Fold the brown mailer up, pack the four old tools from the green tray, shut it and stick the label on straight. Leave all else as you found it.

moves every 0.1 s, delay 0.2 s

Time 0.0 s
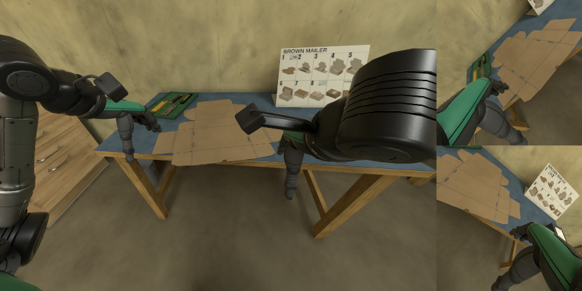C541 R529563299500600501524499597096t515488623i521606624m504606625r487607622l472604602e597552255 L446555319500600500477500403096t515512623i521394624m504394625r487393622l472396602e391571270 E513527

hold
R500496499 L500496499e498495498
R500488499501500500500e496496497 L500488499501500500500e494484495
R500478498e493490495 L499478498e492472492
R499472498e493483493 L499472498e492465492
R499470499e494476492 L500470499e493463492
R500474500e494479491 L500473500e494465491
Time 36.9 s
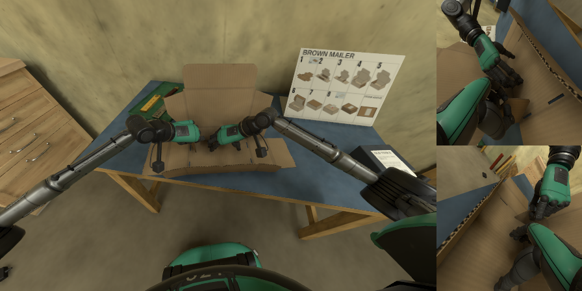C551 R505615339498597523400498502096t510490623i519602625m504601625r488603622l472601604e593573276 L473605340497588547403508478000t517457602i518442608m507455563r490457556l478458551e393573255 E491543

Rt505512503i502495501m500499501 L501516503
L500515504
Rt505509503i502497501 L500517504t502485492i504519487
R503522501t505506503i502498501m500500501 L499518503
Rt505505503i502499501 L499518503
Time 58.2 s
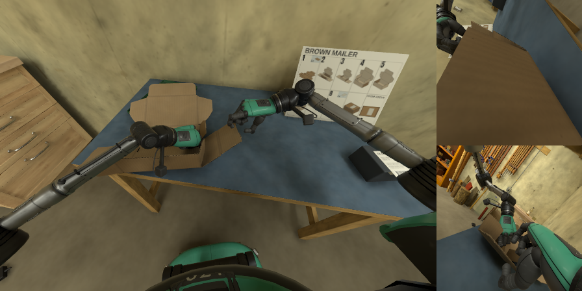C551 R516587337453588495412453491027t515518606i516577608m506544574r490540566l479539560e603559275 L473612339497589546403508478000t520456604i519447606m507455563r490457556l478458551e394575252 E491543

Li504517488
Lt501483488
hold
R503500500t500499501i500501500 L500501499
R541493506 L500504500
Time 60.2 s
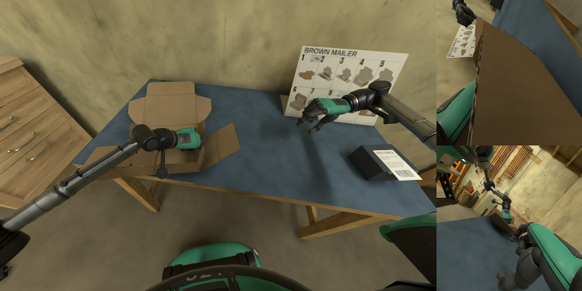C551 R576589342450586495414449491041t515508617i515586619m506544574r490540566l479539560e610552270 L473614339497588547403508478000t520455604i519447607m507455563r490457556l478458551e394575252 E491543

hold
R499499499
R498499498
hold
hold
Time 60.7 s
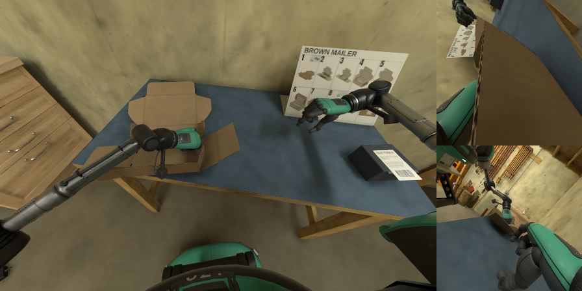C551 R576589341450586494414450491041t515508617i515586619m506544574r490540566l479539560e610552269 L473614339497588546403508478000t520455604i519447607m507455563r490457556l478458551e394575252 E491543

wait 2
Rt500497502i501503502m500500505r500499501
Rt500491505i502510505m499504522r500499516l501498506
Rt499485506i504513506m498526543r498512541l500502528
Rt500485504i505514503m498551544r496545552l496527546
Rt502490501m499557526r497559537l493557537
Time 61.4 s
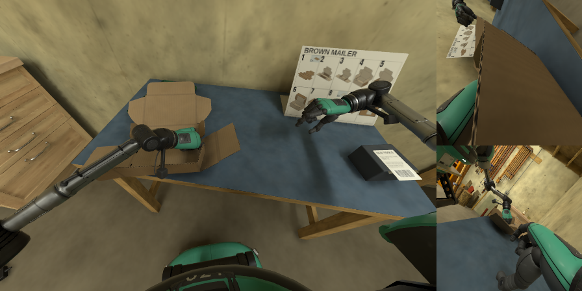C551 R576589341450586494414450491048t515504620i516591622m506543583r490539570l479538561e610552269 L473614339497588546403508478000t520455604i519447607m507455563r490457556l478458551e394575252 E491543

Rt500495499i502504499m500533506r500552513l492561512
Rm500516499r501523500l496539495
Rr501512498
Rr500505499l501505498
hold
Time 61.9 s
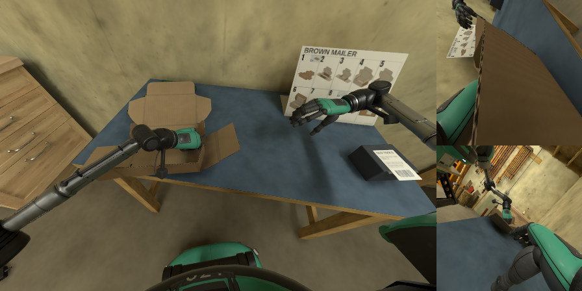C551 R576589341450586494414450491096t515488623i521603625m504602625r488602623l471600604e610552269 L473614339497588546403508478000t520455604i519447607m507455563r490457556l478458551e394575252 E491543

hold
hold
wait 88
L489499499491501499500t501483488
L478498498482501499500t500487492i503514491m500500502r500501501l500501501
L468497497479502499500t498501499i500502498m500503504r500502504l501501503
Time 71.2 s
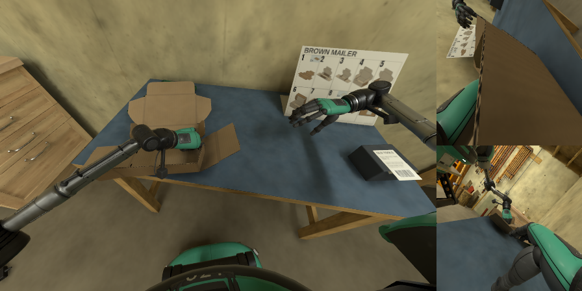C551 R576589341450586494414450491096t515488623i521602625m504606625r488606622l473603603e610552269 L473614339497588546403508478000t520455604i519447607m507455563r490457556l478458551e394575252 E491543

L465498496481502499500t498506501i500498500m500501509r500502508l501503506
L460499495484501499500t498513503i499492500m500500506l501502505
L457500494486501499500t498506502i499497500m500500504l500501503
L455501494488501499500t499508501i499493501m500500502r500500502l500500502
L456502494488501500500t499503500i499497501m499500502r500500502
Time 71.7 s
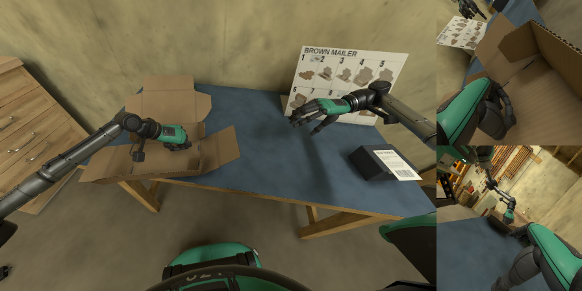C551 R576589341450586494414450491096t515488623i521602625m504606625r488606622l473603603e610552269 L458614336499598519402503479000t519461606i519444607m507457570r490460563l479461556e391569254 E491543

L464505496490501500500t500508500i499492500m499500502l500500502
L475508497493501500500t499512500i499488500m500500502
L487506498t498515501i498484500
Lt498513502i498488502l501500501
Li498491502
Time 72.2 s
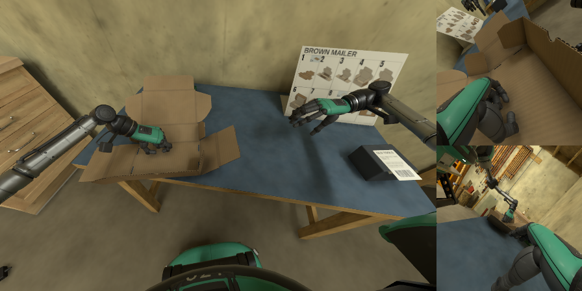C551 R576589341450586494414450491096t515488623i521602625m504606625r488606622l473603603e610552269 L440616333501600501402501481013t517473607i517433608m506457573r490459566l478461559e388567253 E491543

Lt499504501i499494502
Lt499503501i499494502
Lt500502501
L500504500t500502501
L500506500
L501508500
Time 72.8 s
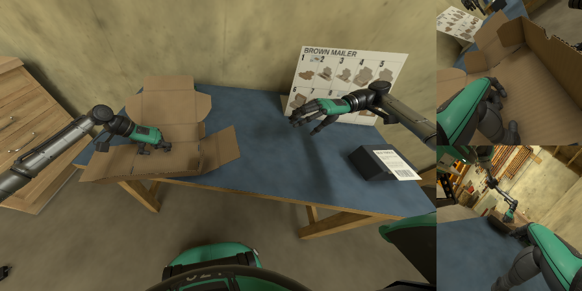C551 R576589341450586494414450491096t515488623i521602625m504606625r488606622l473603603e610552269 L438615333501600501402501481032t515486609i515420609m506457574r490459566l479461560e387566253 E491543

Lt501502501
R500500501 L500509500i499496502
hold
hold
Lt501501502
hold
hold
Li499496503
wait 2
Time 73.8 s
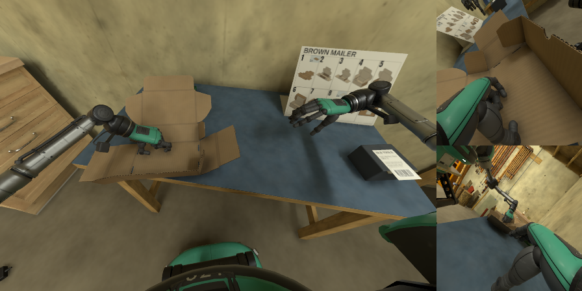C551 R576589341450586495414450491096t515488623i521602625m504606625r488606622l473603603e610552270 L438616333501600501402501481032t515486609i516420609m506457574r490459566l479461560e387567253 E491543

L500510500t501501502
hold
Li498496502
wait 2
L502510500i498495502
L507509501
L514508502t502501502
L525507504
L532507505t501499501
L536507505499501500500
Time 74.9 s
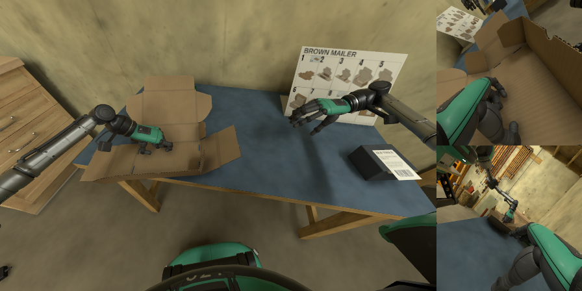C551 R576589341450586495414450491096t515488623i521602625m504606625r488606622l473603603e610552270 L440615334500600501402501481033t515488609i515420610m506457574r490459566l479461560e389567254 E491543

L535507504
L535507504499501500500i499496501
L536506505t500498500
L536506505500501500500
L536506505500501500500t500498500i499497501
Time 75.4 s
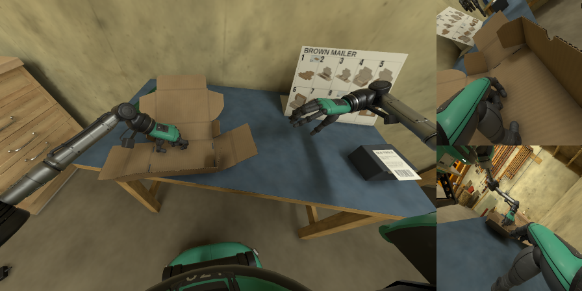C551 R576589341450586495414450491096t515488623i521602625m504606625r488606622l473603603e610552269 L455615336500600500402500482034t516487610i515420610m506457574r490459566l479461560e395569260 E491543

L535506505500501500500
L535506505500501500500
L535506505t499499500
L535506504500501500500
L535506504i499497501
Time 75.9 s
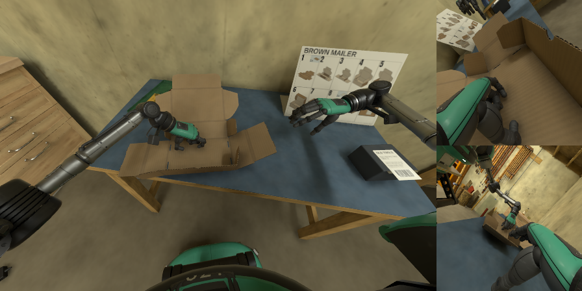C551 R576589341450586495414450491096t515488623i521602625m504606625r488606622l473603603e610552269 L472615339500600500401500483032t516486609i515420610m506457574r490459566l479461560e405571267 E491543

L532506504500501501500
L526506504
L519506502
L510506501
hold
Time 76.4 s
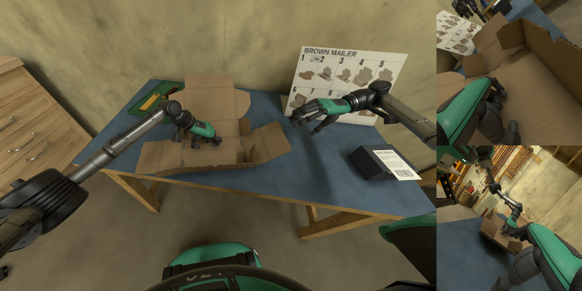C551 R576589341450586495414450491096t515488623i521602625m504606625r488606622l473603603e610552269 L487616341500600500401500485031t515486609i515421609m506457574r490459566l479461560e415571272 E491543

Li499496502
hold
Lt500500501
Li499495502
hold
hold
hold
hold
hold
hold
hold
Li498494502
hold
hold
Lt500500501
hold
hold
hold
hold
hold
Lt501501501
hold
hold
hold
hold
hold
hold
hold
hold
hold
hold
hold
Lt500501501
hold
hold
hold
Li499494502
hold
hold
hold
hold
hold
Li499495502
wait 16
R497494500502501499500t500507501i501500500m500498500r500498500l499498501 Lt501501500i499496501
R494488499505502498500t500512501i500495500m500492500r500492500l500493503
R492484499506503497500t500516501i500491500m500488500r500488500l500490505
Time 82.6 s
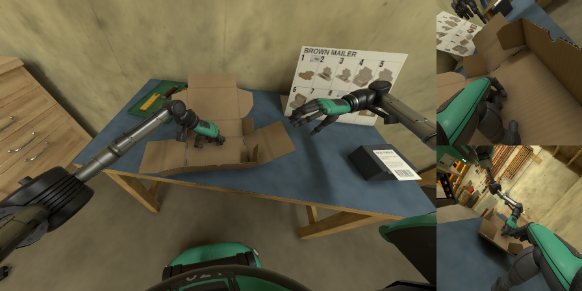C551 R576589341450586495414450491096t515488623i521602625m504606625r488606622l473603603e610552269 L489616342500600501401501485032t515486609i515420610m506457574r490459566l479461560e417571273 E491543

R491485498506504497500t500513500m500488500r500488500l500488504 L501506499
R491486500506504498500t500513500i500496498m500488500r500488500l500488502
R489491502506504498500t500514500i500494499m500488500r500488500l500489501 L501507499
R476502508509506496500t500515500i500490500m500488500r500488500l500490500 Li499496502
R462514515513509494500t500512500i500489500m500488500r500488500l500490500 Lt501500501
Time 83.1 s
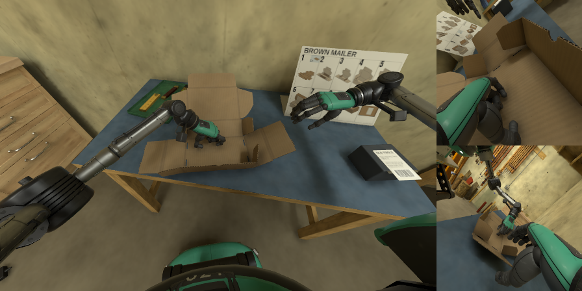C551 R572582341454589505411455491068t515507624i521591626m504591625r488591622l473586610e615547263 L489616342500600501401501485033t516487608i515420609m506457574r490459566l479461560e417571273 E491543

R452525521516510493500t500509500i500489500m500488500r500488500l500490500
R449531524517510493500t500501500i500496500m500495500r500495500l500497500
R451534524515509494500t500502500i500495500m500495500r500495500l500496500e492515508
R456533522512508495500t500503500i500494500m500495500r500495500l500495499 Lt502500501
R463529519508505497500m500495500r500495500
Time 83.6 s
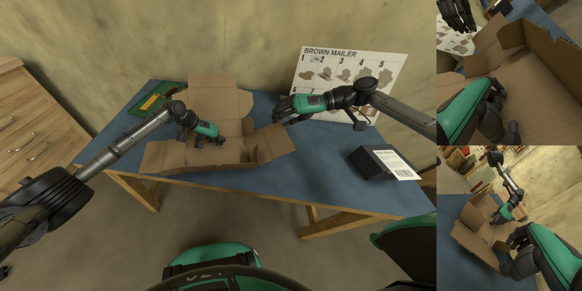C551 R554589350466589530406466494036t515524624i521577626m504573625r488573622l473571610e616548261 L489616342501600501401501485032t515486609i515420609m506457574r490459566l479461560e417571273 E491543

R467524513t500504500i500494500m500495500r500495500l500495500 Li499496502
R466512506500502498500t500504500i500494500m500495500r500495500l500496500
R462503500497503495500t500504500i500494500m500495500r500495500l500496500
R462499502493505491500t500504500i500494500m500495500r500495500l500495500
R465503507487507488500t500504500i500494500m500495500r500495500l500495500 L501507499
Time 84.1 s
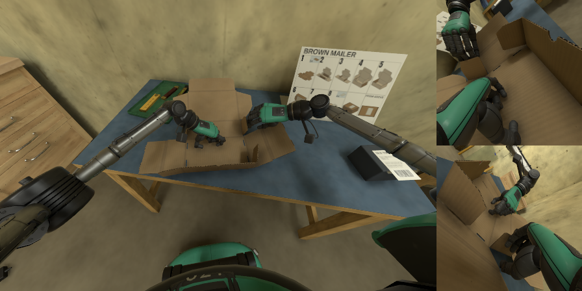C551 R536602358474587542404472498024t515528624i521568626m504565625r488566622l473564609e609557268 L489616342500600501401500485032t516486609i515420609m506457574r490459566l479461560e417571273 E491543

R469510514482509487500t500504500i500494500m500495500r500495500
R472516516480509486500t500505500i500494500m500496500r500495500
R477522515480508487500t500505500i500494500m500497500
R482523513482506489500t500503499i500498499m500499500
R490517507488504493500t500507497i500495498m500498499
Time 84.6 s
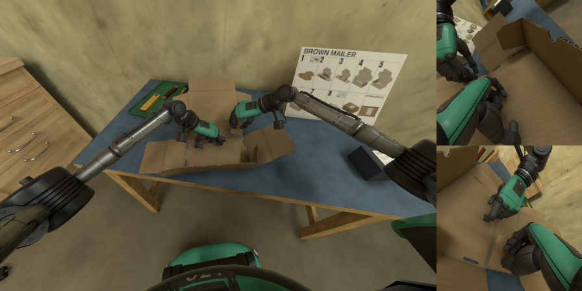C551 R519605361495597522401492514008t515534625i521558626m504557625r488558622l472558609e596558283 L489616342500600501401501485032t516486609i515420610m506457574r490459566l479461560e417571273 E491543

R497506502497502498500t500501500i501500500m500501501
R510489495509502506500m500501501
R520476488518503512500e550494467
R524468481521505512500i500502501
R520468475518507510500 L501506499
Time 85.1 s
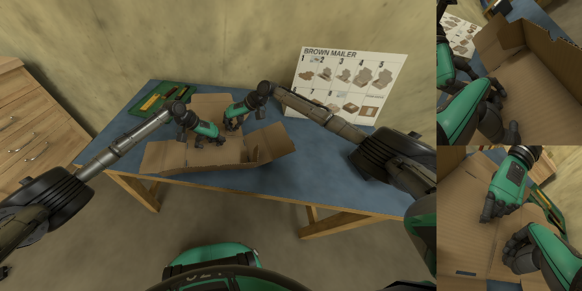C551 R516610363503600509402501521001t515539624i521555625m504555625r488556622l472558609e588558289 L490616342501600501401501485032t516486609i515420610m506457574r490459566l479461560e417571273 E491543

R511472472510512506500i499500500
R503476470502517504500t500502500i500496500m500497500r500497500l500498500 Li499496502
R493482468490523502500t500505500i500494499m500495500r500495500l500495500 L501507499
R487487467481528502500
R483492469477531501500t500504499i500496499m500499499
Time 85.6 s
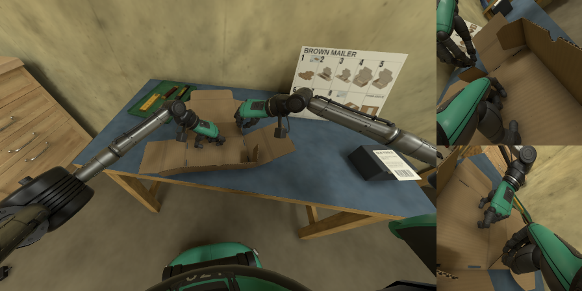C551 R523595352494594533408482535001t515538624i521555626m504555625r488555622l472557609e609551272 L489616342500600501401501485032t516486609i515420610m506457574r490459566l479461560e417571273 E491543

R485498473477529500500t501509497i499494498m500498499
R489512480484520500500t501514495i499491497m500497499
R494528488491510500500t501514495i499491497m500496499
R497541494t502513495
R499545499499501500500t502511496i499492497
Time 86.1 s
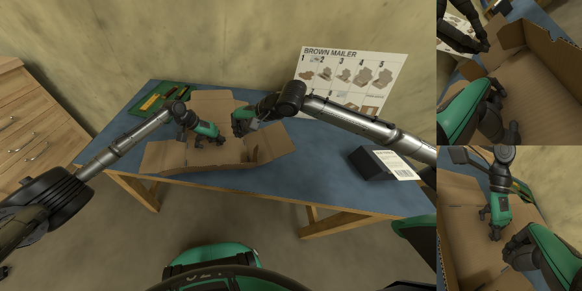C551 R516593336500600503434498575000t515543624i521552626m504550625r488551622l472553609e606552275 L490616342501600501401501485032t516486609i515420610m506457574r490459566l479461560e417571273 E491543

R500541500t502509497i499493497
R501532501
R500518500t502510496
Rt502511496i499492497
R500503500
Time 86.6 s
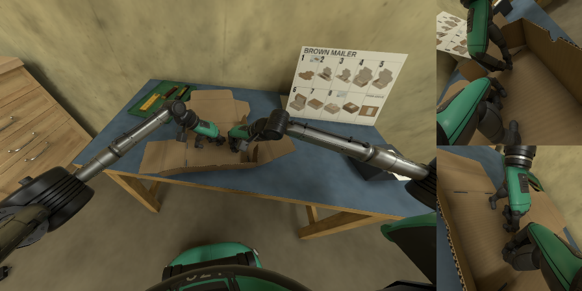C551 R515613334500600500436500577000t515543624i522551626m504549625r488551622l472553609e604559273 L489616342501600501401501485032t516486609i515420610m506457574r490459566l479461560e417571273 E491543

Rt502512496
Rt502511496
R500504500
R500507500t502510496i499493498
R501510500
R501513500i499494498
R501515500t502508497i499495498m500499499
R501517500 L501508500
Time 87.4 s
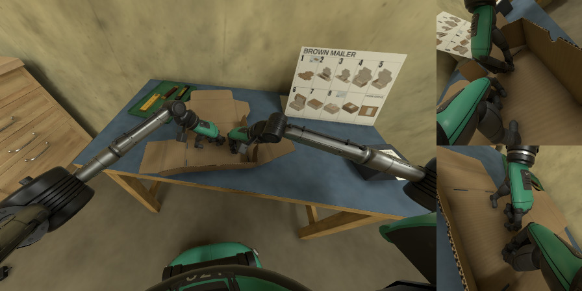C551 R515614335499600501436499577000t514543624i521550626m504549625r488551622l472553609e604560274 L489616342501600501401501484032t516486609i515420610m506457574r490459566l479461560e417571274 E491543

Rt502511496i499494497m501498499 Lt501501501
R502518501t503513496i499494497
hold
hold
R502517501t503510497i500496498m500498499 L500491500
R502516501 L499473500
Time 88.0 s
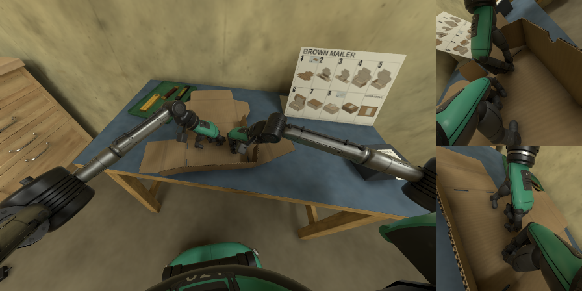C551 R515614335499600501436499577000t513543624i521549625m504550625r488551622l472553609e604560274 L489616342501600501401501484032t516486609i515420610m506457574r490459566l479461560e417572274 E491543

R502515500t503509497i500497498 L493457503i500500499
R502513500499499500500t503507498i500499499m500499499 L486454503t499499499i501503498
R499510500501493499500t502503499i500501500m500502500r500503500l500503500 L477459508
R497505499503486498500t502501500i500502500r500502500l500502500 L471467514500500500500t499498498i501503498
R494502499504482498500t502493500i500508500m500508500r500507500l500507500 L466479526501499500500t499496500i500505499
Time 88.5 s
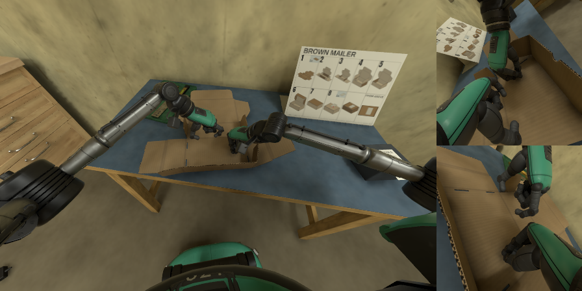C551 R514614335499600500435499576000t513543624i521549625m504550625r488551622l472553609e604560274 L486599341500600501401500484033t516487609i515419610m506457574r490459566l479461560e413567275 E491543

R493499500504481498500t502498500i500505500m500502500r500501500l500502500 L463489535502499500500t500498498i500502498
R490497501504480499500t503493500i500507499m500506500r500506500l500506500 L462495540502499500500t500496499i500503499m500500499r500500499l500500499
R489495503505478499500t502496500i500506500m500502500r500502500l500502500 L465496538503499501500t501493498i501506498m500500497r500500497l500500498
R488495504505478498500t501492500i500509500m500508500r500508500l500507500 L477498525t500501500i500499500m500500501r500501500l500500501
R487497505505478498500t500498500i500504500m500503500r500503500l500503500 Lt500503500r500500501l500500501
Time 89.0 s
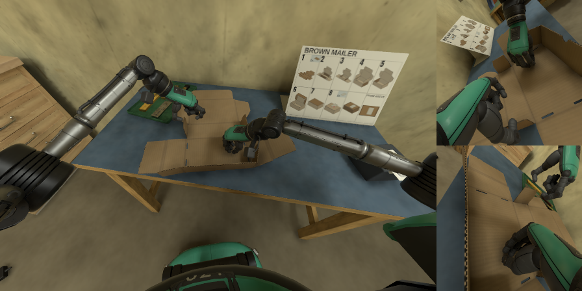C551 R511613334502600507415498552005t515536624i521556625m504557625r488557622l472560609e603559275 L468591356500600503401501483027t516482607i516423608m507457573r490459565l479461559e412559277 E491543

R488498504505478498500t500494500i500507500m500507500r500507500l500507500 L499501501m500500502
R488498505505478499500t500497500i500503500m500503500r500503500l500503500 Li500499500
R488498505505478499500t500492500i500508500m500508500r500508500l500508500
R489500505504479498500t500489500i500511500m500511500r500511500l500511500
R493503503503486499500t500484500i500516500m500516500r500515500l500516500
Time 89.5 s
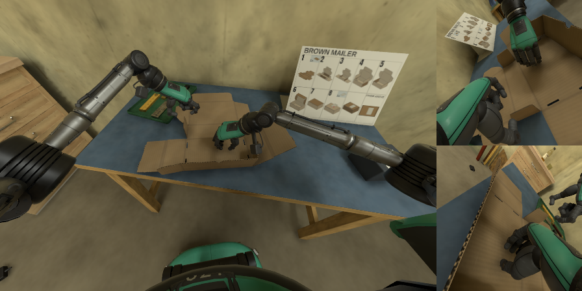C551 R505611338501598517401498516020t515529624i521565625m504565625r488565622l472567609e598559280 L464590360499600505401500483029t516484607i516422608m506457575r490460566l479461560e414556280 E491543

R496506501t500483500i500517500m500517500r500517500l500517500
R499509499t500482500i500517500m500517500r500516500l500515498
R500508500t500482500i500517500m500517500r500517500l500513496
R501505500t500483500i500513501m500516500r500514499l501509496
R500505500i500511501r500511499
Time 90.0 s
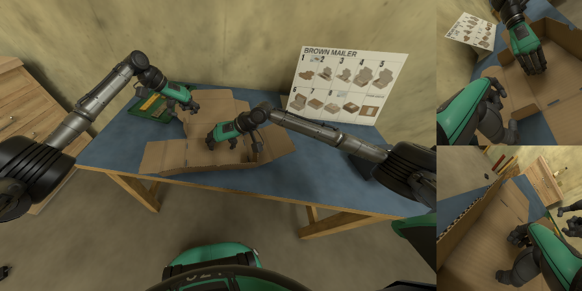C551 R502613339499598521400499500068t515505624i521587625m504589625r488589622l472591609e594560283 L464591360499600505402500483029t516484607i516422608m506457575r490460566l479461560e414556280 E491543

Ri500508499r500506500l499507497
Ri501507498l499505497
Ri501506498
hold
hold
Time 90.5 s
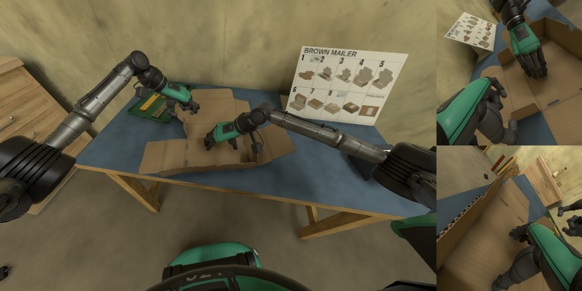C551 R502614339499598521400499500096t515491624i521604625m504602625r488603622l472599605e594561283 L464591360499600505402500483029t516484607i516422608m506457575r490460566l479461560e414556280 E491543

L500498499
Rt500501500i500499500 L500497498
Ri500498500
Ri500497501
Ri500496501
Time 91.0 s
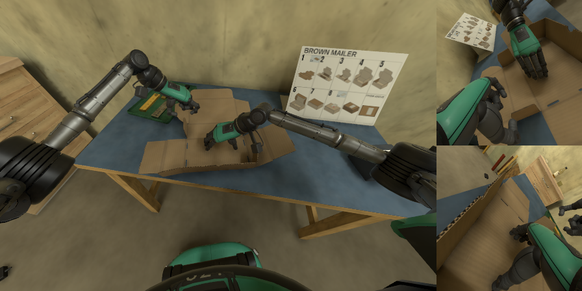C551 R502614339499598521400499500096t515491624i521606624m504602625r488603622l473598605e594561283 L464590360499600505401500483029t516484607i516422608m506457575r490460566l479461560e413556280 E491543

Ri500495502 L500500500
Ri500494502m500500501
R501504500i500493502
R501506500t500502500i500492502
R501509500i500492502
R502512500i500492502m500501499
R502515500t501504501i500491502
